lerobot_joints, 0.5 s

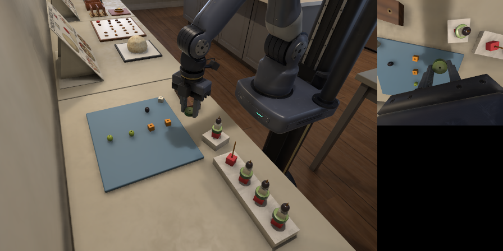R joints -6 31 104 0 46 -22, 438 37 134, 0 -1 -100, -47 88 0, 35. Torso joints 530. Base. Camera 714 554 590, -35 -66 -66, -90 43 5
{"j1.pos": -5.6, "j2.pos": 30.6, "j3.pos": 103.5, "j4.pos": -0.4, "j5.pos": 45.9, "j6.pos": -22.3, "grip.pos": 31, "t1.pos": 530.0, "forward.pos": 0.0, "left.pos": 0.0, "turn_left.pos": 0.0}

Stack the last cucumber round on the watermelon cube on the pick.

{"j1.pos": -16.6, "j2.pos": 28.5, "j3.pos": 102.4, "j4.pos": 0.0, "j5.pos": 49.2, "j6.pos": -11.7, "grip.pos": 27, "t1.pos": 530.0, "forward.pos": 0.0, "left.pos": 0.0, "turn_left.pos": 0.0}
